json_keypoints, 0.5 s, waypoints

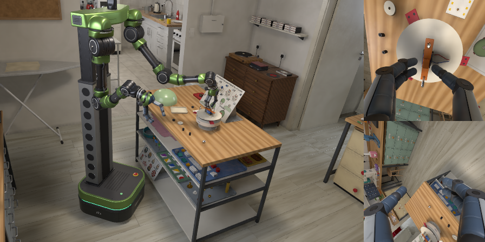R 505 -361 325, 62 -12 -78, -78 -1 -62, 72, tips 0 -45 145, 12 44 147, -12 44 147. L 702 261 177, -7 -9 -99, 56 82 -11, 28, tips 0 23 145, 12 -22 146, -12 -22 146. Base. Camera 1010 -1755 1093, -22 86 -47, 95 29 9
{"right": {"points": [430.8, -347.1, 418.2, 541.1, -361.1, 353.6, 469.0, -361.6, 296.3], "thumb": [0.0, -45.0, 145.1], "index": [11.5, 44.1, 146.6], "middle": [-11.5, 44.4, 146.8]}, "left": {"points": [710.3, 272.7, 295.7, 715.8, 281.0, 173.8, 689.0, 241.8, 179.3], "thumb": [0.0, 22.9, 145.2], "index": [11.5, -21.8, 146.4], "middle": [-11.5, -22.1, 146.3]}, "base": [0.0, 0.0, 0.000]}

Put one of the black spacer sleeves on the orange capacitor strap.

{"right": {"points": [430.3, -347.3, 418.2, 540.9, -361.4, 353.9, 468.3, -361.9, 296.2], "thumb": [0.0, -45.0, 145.2], "index": [11.5, 44.2, 146.5], "middle": [-11.5, 44.8, 146.8]}, "left": {"points": [612.6, 177.3, 278.6, 618.1, 188.9, 156.9, 596.2, 145.9, 161.4], "thumb": [0.0, 22.9, 145.0], "index": [11.5, -21.9, 146.4]}, "base": [-0.1, -0.1, 0.000]}
